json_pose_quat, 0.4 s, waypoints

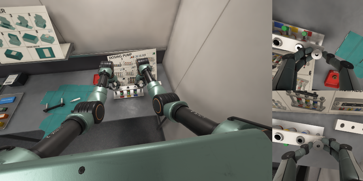R 616 -112 117, 0 0 -100, 22 -97 0, 24, tips 0 -21 146, 12 18 147, -12 22 146. L 614 113 117, -1 0 -100, -22 98 0, 23, tips 0 20 146, 12 -21 147, -12 -19 147. Base. Head -7 57. Camera 128 -8 806, 53 -7 -84, -13 -99 0
{"right": {"position": [0.616, -0.112, 0.117], "rotation": [0.000, 0.994, 0.112, 0.002], "gripper": 0.024, "thumb": [0.000, -0.021, 0.146], "index": [0.012, 0.018, 0.147], "middle": [-0.012, 0.022, 0.146]}, "left": {"position": [0.614, 0.113, 0.117], "rotation": [0.003, 0.111, -0.994, -0.001], "gripper": 0.023, "thumb": [0.000, 0.020, 0.146], "index": [0.012, -0.021, 0.147], "middle": [-0.012, -0.019, 0.147]}, "base": [0.000, 0.000, 0.000], "head": [-0.126, 0.996]}

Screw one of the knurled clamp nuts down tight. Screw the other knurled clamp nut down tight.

{"right": {"position": [0.612, -0.114, 0.118], "rotation": [0.002, 0.881, 0.472, 0.002], "gripper": 0.028, "thumb": [0.000, -0.023, 0.145], "index": [0.012, 0.021, 0.146], "middle": [-0.012, 0.024, 0.146]}, "left": {"position": [0.611, 0.111, 0.118], "rotation": [0.002, 0.472, -0.882, 0.000], "gripper": 0.030, "thumb": [0.000, 0.023, 0.146], "index": [0.012, -0.025, 0.147], "middle": [-0.012, -0.022, 0.147]}}
